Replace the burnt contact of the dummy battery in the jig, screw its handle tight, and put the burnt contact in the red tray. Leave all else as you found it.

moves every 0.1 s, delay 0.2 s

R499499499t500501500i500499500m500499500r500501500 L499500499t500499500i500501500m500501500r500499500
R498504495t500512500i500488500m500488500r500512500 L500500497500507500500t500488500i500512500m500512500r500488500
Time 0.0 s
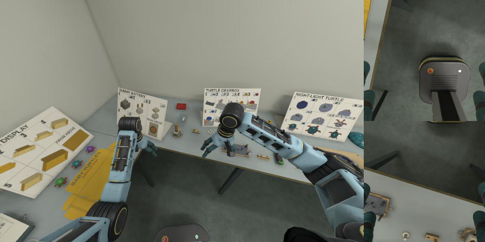C545 R543622324499600501400499493112t519434631i519566631m481566631r481434631e605583282 L450643335500600499600500507112t519566631i519434631m481434631r481566631e447614262

R497511490 L500500496500517500500
R495519484t500511500i500489500m500489500r500511500 L500500494500533500500t500489500i500511500m500511500r500489500
R494523480t500510499i500490499m500490499r500510499 L499500493500548500500t500489500i500511500m500511500r500489500
R494525479t500511500i500490500m500490500r500510500 L499500492500558500500t500489500i500511500m500511500r500489500
R494525478t500511500i500489500m500489500r500511500 L501501492500562500500t500489500i500511500m500511500r500489500
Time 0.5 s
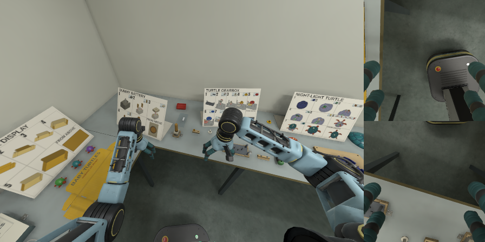C545 R542628320499600501400499493088t519448631i519553632m481553632r481447632e606585280 L450643333499600499596501473089t519552631i519447631m481447631r481553631e442614261

R494525479t500512500i500489500m500489500r500511500 L504501492500564499500t500489500i500511500m500511500r500489500
R494526478t500512500i500489500m500489500r500511500 L507502492499564499500t500489500i500511500m500511500r500489500
R494526479t500505500i500489500m500489500r500511500 L510501491499564499500t500489500i500511500m500511500r500489500
R494526478t500505500i500496500m500496500r500504500 L514502490499564499500t500490500i500511500m500511500r500489500
R494524479i500495500m500495500r500505500 L517502489500564499500t500495500i500506500m500506500r500494500
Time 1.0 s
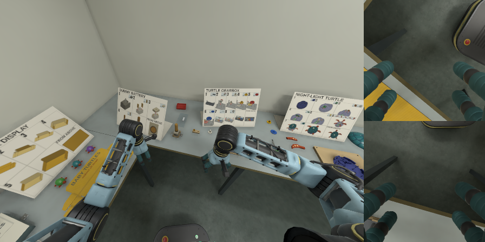C545 R540640311499600501400499493056t519465631i519537631m481537631r481463631e607589275 L453644330498600500532501405056t519535631i519463632m481463632r481537632e430613261

R495521482t500505499i500495499m500495499r500505499 L520502487500565499500t500496500i500505500m500505500r500495500
R496514487t500511498i500484497m500484497r500516497 L523502486500564499500t500496499i500505499m500505499r500495499
Rt500504499i500494499m500494499r500506499 L525502485499564500500t500490498i500514497m500514497r500486497
R499502497t500497500i500502500m500502500r500498500 L526502485499564500500t500496499i500506499m500506499r500494499
Rt500494501i500507501m500507501r500493501 L526502485499565500500t500502500i500499500m500499500r500501500
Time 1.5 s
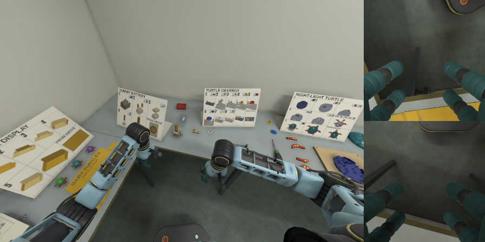C545 R538648305499600501400499493036t519474630i519525630m481525630r481475630e607592272 L462645325499600501439500421037t519526631i519473631m481473631r481527631e422610262

L525502485500565499500t500505501i500495501m500495501r500505501
L524501485500564499500
L523500485499564499500
L522500485499564499500
L519500485499564500500
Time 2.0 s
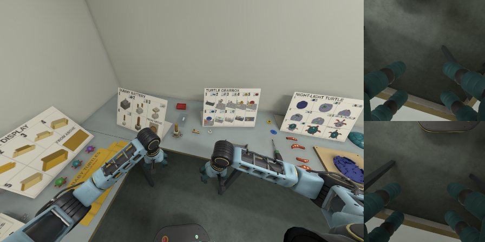C545 R538648304499600501400499493048t519468631i519532631m481532631r481468631e607592272 L473646318500600501400500507038t519527631i519473631m481473631r481527631e418606267

L517500485500563499500
L513500486500555500500
L509500489500542499500
L505500492499526500500
hold
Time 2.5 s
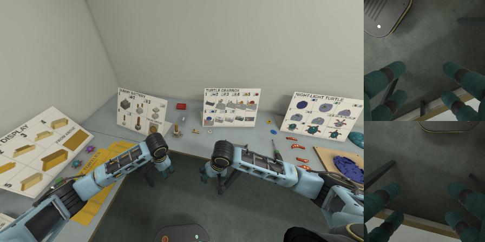C545 R538648304499600501400499493048t519468631i519532631m481532631r481468631e607592272 L480647312500600501442500582039t519527631i519472631m481472631r481528631e416601272

L501500498500504500500
hold
hold
hold
hold
hold
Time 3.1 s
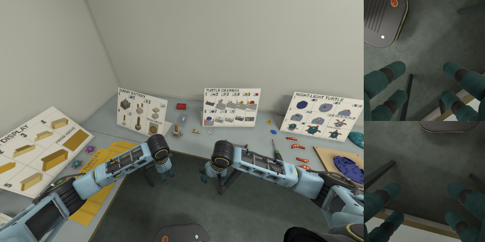C545 R538648304499600501400499493048t519468631i519532631m481532631r481468631e607592272 L481647311501600501452500588039t519527631i519472631m481472631r481528631e416601272

R499499498 L499499498
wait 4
B502501499
B508502495
B517505489
B527507483
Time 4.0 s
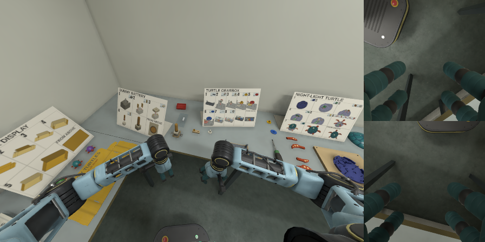C545 R537648304499600501400499493048t519468631i519532631m481532631r481468631e606592273 L481646311500600501452500588039t519527631i519472631m481472631r481528631e416601273

B535509479
B542511474
B547512470
B552513467
B556514466
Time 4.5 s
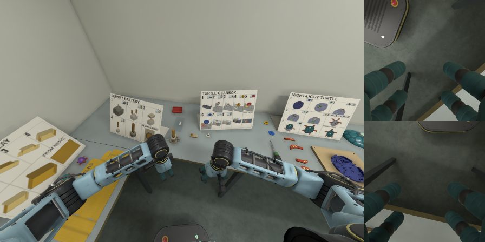C545 R537648305499600501400499493048t519468631i519532631m481532631r481468631e606592274 L481647312500600501452500588039t519527631i519472631m481472631r481528631e416601276

B558515464
B559515463
B558515464
B556514465
B552513467
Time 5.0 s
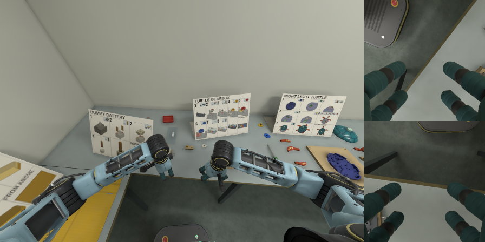C545 R538648304499600501400499493048t519468631i519532631m481532631r481468631e606592274 L481647311501600500452500588039t519527631i519472631m481472631r481528631e416601276

B548512470
B542511474
B535510478
B527508483
B519505489
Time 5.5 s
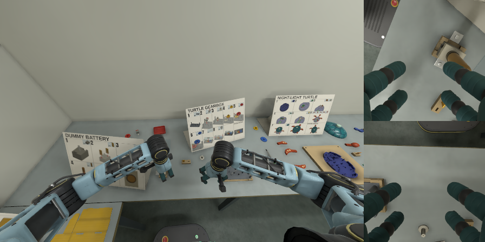C546 R538648304499600501400499493048t519468631i519532631m481532631r481468631e607592272 L481647311501600500452500588039t519527631i519472631m481472631r481528631e416601273

B510502494
L501499497500500500500
hold
L500499498
hold
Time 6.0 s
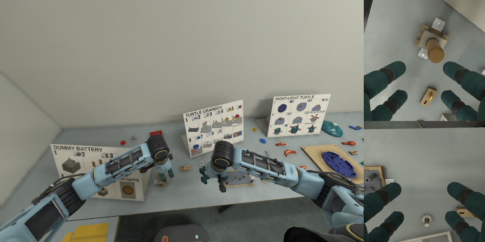C546 R537648303499600501400499493048t519468631i519532631m481532631r481468631e607592271 L481647310501600500452500588039t519527631i519472631m481472631r481528631e416601271

hold
hold
hold
hold
L499503499500512500500t500499500i500501500m500501500r500499500
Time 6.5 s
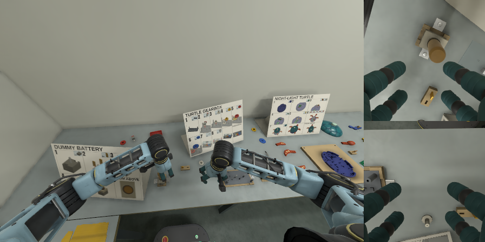C545 R537648304499600501400499493048t519468631i519532631m481532631r481468631e607592272 L481647311501600500452500588039t519527631i519472631m481472631r481528631e416601272

L497506500500524500500t500495499i500508499m500508499r500492499
L495511501500535500500t500499500i500501500m500501500r500499500
L493513501500539500500t500493499i500510498m500510498r500490498
L494516498500542500500t500501501i500498501m500498501r500502501
L495517496500543500500
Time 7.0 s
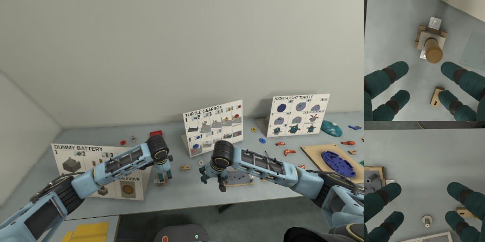C545 R537648304499600501400499493048t519468631i519532631m481532631r481468631e607592272 L480649311500600500479500598032t519525631i519476631m481476631r481524631e414599273

L496517494500543500500i500496501m500496501r500504501
L497515494500542499500
L497511494500539499500
L496509495500534499500
L497505496501522500500
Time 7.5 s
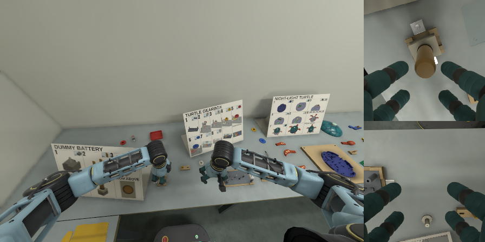C545 R537648304499600501400499493048t519468631i519532631m481532631r481468631e607592272 L478657310500600499543500590034t519525632i519475631m481475631r481525631e411596274

L498502497501511500500
L500500498
hold
hold
Lt500487500i500512500m500512500r500488500
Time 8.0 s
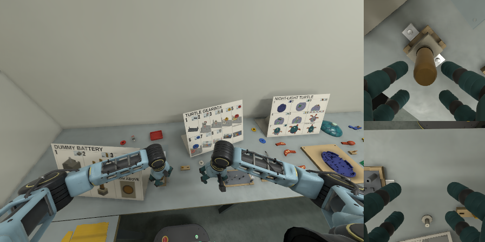C545 R537648304499600501400499493048t519468631i519532631m481532631r481468631e607592272 L477658309500600500564500576034t519525632i519475631m481475631r481525631e410595274

hold
Lt500488500i500512500m500512500r500488500
Lt500493497i500511496m500511496r500489496
Lt500483490i500526486m500523487r500477487
Lt500478487i500534479m500528482r500472482
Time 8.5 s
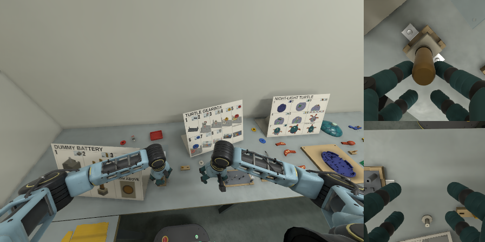C545 R537648304499600501400499493048t519468631i519532631m481532631r481468631e607592272 L477658309500600500564500577018t519516632i519482632m481487631r481513631e410595274

Lt500480489i500531482m500520487r500480487
Lt500475487i500537476m500524483r500476483
L500499500500494500500t500472483i500541470m500528478r500472478
L502499501500484500500i500542469m500529477r500471477
L503500503500468500500t500471483i500542468
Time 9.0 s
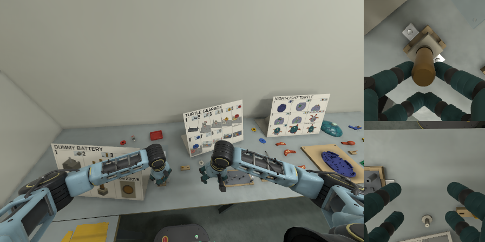C545 R537648304499600501400499493048t519468631i519532631m481532631r481468631e607592272 L477658309500600500563500578015t519515630i519484631m481495626r481505626e410595274

L504500506501452500500t500472483
L503500508501439500500
L501500510501433500500
L499499510500432500500
L496499510500431500500e512516489
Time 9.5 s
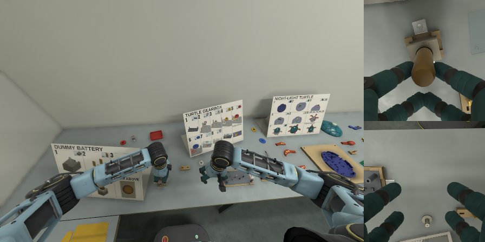C545 R537648304499600501400499493048t519468631i519532631m481532631r481468631e607592272 L479659312501600500496500600014t518515630i519484631m481495626r481505626e414599272

L494499508500431500500
L492499507501431501500
L491500505501432501500
L490500503501432501500
L489500501500431500500
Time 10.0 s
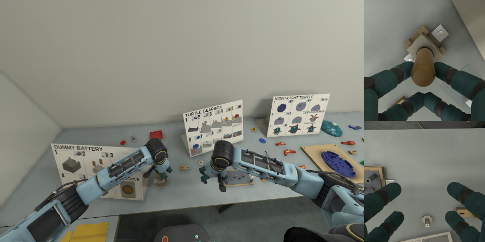C545 R537648304499600501400499493048t519468631i519532631m481532631r481468631e607592272 L476658316500600500412500547014t518515630i519484631m481495626r481505626e418606267

L489499499500431500500
L489500497500431500500
L491499494501432501500
L492500492500432501500
L493499490500431501500e520515475
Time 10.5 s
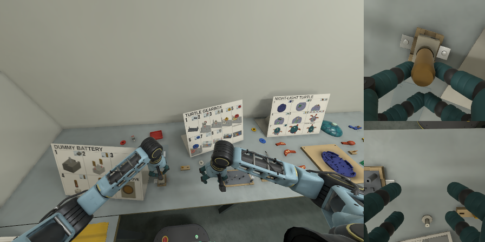C545 R537648304499600501400499493048t519468631i519532631m481532631r481468631e607592272 L472658316500600500416500446014t518515630i519484631m481495626r481505626e422612259

L494499490500431500500e524515473
L496499488500431500500
L499500488500432501500
L501500488500431501500
L504500488500431501500
